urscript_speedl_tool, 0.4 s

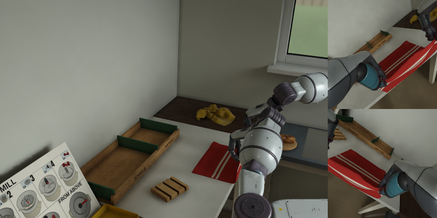R 452 839 1611, -2 100 0, -92 -1 39, 0, tips 19 50 154, 30 63 155, 6 63 155. L 347 839 1386, -1 100 0, 82 1 -57, 0, tips 21 -45 154, 30 -62 155, 5 -62 155. Base. Camera 1803, 1 41 91, 100 -1 0

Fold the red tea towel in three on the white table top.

speedl(in_tool([-0.004, 0.130, 0.011, 0.25, -0.01, 0.00]), a=5) # right
rq_move(255) # right
set_thumb([0.000, 0.000, 0.000]) # right
set_index([0.000, 0.000, 0.000]) # right
set_middle([0.000, 0.000, 0.000]) # right
speedl(in_tool([-0.020, -0.129, 0.008, -0.25, 0.01, 0.00]), a=5) # left
rq_move(255) # left
set_thumb([0.000, 0.000, 0.000]) # left
set_index([0.000, 0.000, 0.000]) # left
set_middle([0.000, 0.000, 0.000]) # left
set_base([0.000, 0.000, 0.000])
